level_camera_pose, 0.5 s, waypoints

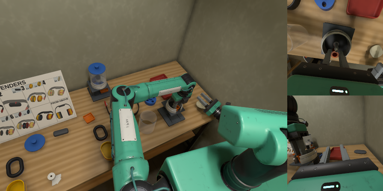R 451 853 725, -68 -18 71, 72 0 70, 33. L 294 866 650, 0 100 0, 88 0 47, 26. Base. Camera 995, 8 77 63, 99 -10 0
R613713431432482571572500570033 L573717412500600500588500547026 B500500500

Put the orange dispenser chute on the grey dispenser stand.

L573720413500600500588500547022
